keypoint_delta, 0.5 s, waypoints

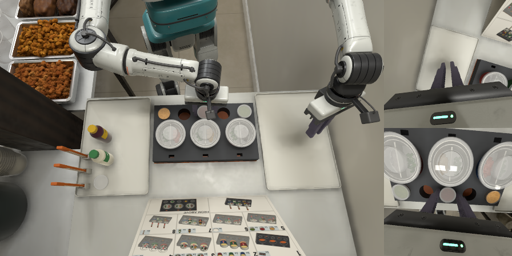R 32 734 286, 0 100 0, -100 0 6, 52. L 366 639 186, 11 97 -23, -90 0 -44, 16. Camera 807, -2 96 30, 100 2 0

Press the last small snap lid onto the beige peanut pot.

R501500500515500499485500501 L500500500
